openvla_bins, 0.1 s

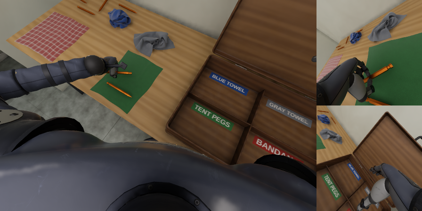R 375 -59 284, 0 36 93, 17 -92 36, 96, tips 15 -12 123, 21 106 124, 4 106 125, -13 107 122, -28 104 102. L -226 -176 699, 0 36 93, 1 93 -36, 2, tips 18 -34 106, 19 -57 108, 7 -45 64, -10 -41 58, -21 -41 53. Base. Head 10 69. Camera 640, 0 -36 -93

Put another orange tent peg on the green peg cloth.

128 128 128 128 128 128 255 128 128 128 128 128 128 128 128 128 128 128 128 128 128 128 130 133 126 128 133 141 0 128 128 128 128 128 128 128 128 128 128 128 128 128 128 128 128 128 128 128 128
